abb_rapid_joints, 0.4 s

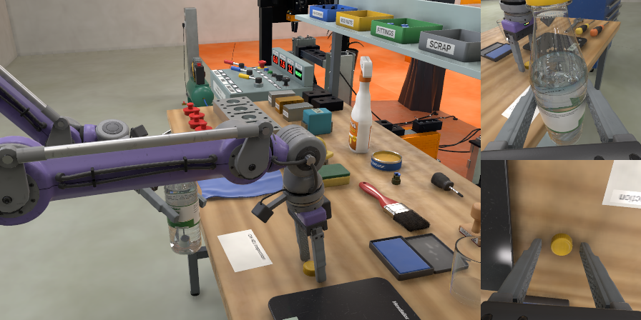R joints -4 59 85 0 74 0, 721 -121 896, 15 1 -99, -7 100 0, 55. L joints 0 16 135 70 55 95, 510 -6 985, 54 -77 -35, -82 -57 0, 59. Torso joints 300. Camera 441 -743 1415, 21 89 -41, 97 -24 -2
T_ROB_R: MoveAbsJ [-4.2,59.3,84.7,-0.4,74.2,0.2], vmax, fine, tool0;
T_ROB_R: g_MoveTo 54.6;
T_ROB_L: MoveAbsJ [0.1,15.9,135.3,70.2,55.1,95.4], vmax, fine, tool0;
T_ROB_L: g_MoveTo 59.4;
Set_torso [299.6];

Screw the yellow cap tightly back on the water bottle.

T_ROB_R: MoveAbsJ [-4.2,59.2,84.8,-0.4,74.2,0.2], vmax, fine, tool0;
T_ROB_R: g_MoveTo 14.7;
T_ROB_L: MoveAbsJ [0.2,15.8,135.3,70.3,55.1,95.3], vmax, fine, tool0;
T_ROB_L: g_MoveTo 49.4;
